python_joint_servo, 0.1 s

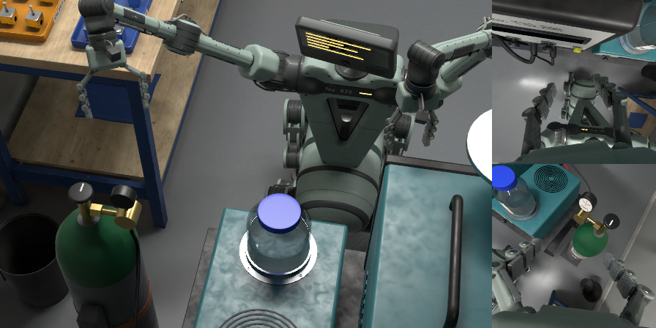R joints -31 138 74 25 -69 111 -35, 548 -501 1118, 55 25 -80, 42 -91 0, 116. L joints 164 23 -129 71 -33 108 -124, 457 157 1054, 12 0 -99, 34 -94 4, 75. Torso joints 74. Camera 1672 39 2500, -59 -13 -79, -19 98 -2
right.servo_j([-0.541, 2.403, 1.286, 0.433, -1.198, 1.935, -0.604])
right.gripper.move(0.116)
left.servo_j([2.868, 0.396, -2.247, 1.248, -0.581, 1.878, -2.159])
left.gripper.move(0.075)
torso.move(0.074)

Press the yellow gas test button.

right.servo_j([-0.540, 2.398, 1.287, 0.442, -1.198, 1.933, -0.599])
left.servo_j([2.854, 0.457, -2.170, 1.332, -0.658, 1.835, -1.945])
left.gripper.move(0.066)
